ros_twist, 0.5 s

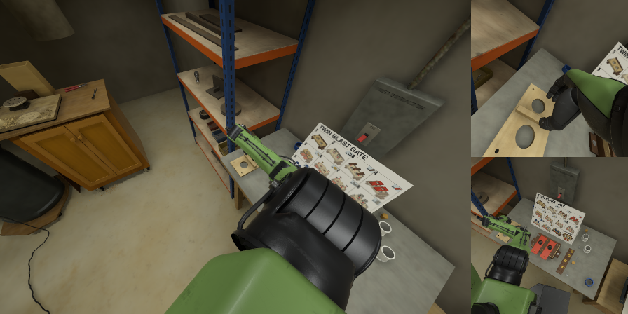R 419 -550 106, 0 0 -100, -29 -96 0, 45, tips 15 16 124, 21 76 126, 4 77 125, -12 77 122. Base. Head -49 52. Camera 99 -57 783, 41 -47 -78, -75 -66 0

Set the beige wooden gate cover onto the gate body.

twist: {linear: {x: -0.001, y: 0.000, z: -0.109}, angular: {x: 0.00, y: 0.00, z: 0.00}}
gripper: {position: 0.045}
thumb: {thumb_x: 0.000, thumb_y: 0.000, thumb_z: 0.000}
index: {index_x: 0.000, index_y: 0.000, index_z: 0.000}
middle: {middle_x: 0.000, middle_y: 0.000, middle_z: 0.000}
ring: {ring_x: 0.000, ring_y: 0.000, ring_z: 0.000}
cmd_vel: {linear: {x: 0.000, y: 0.000}, angular: {z: 0.000}}
head: {pan: 0.00, tilt: 0.00}
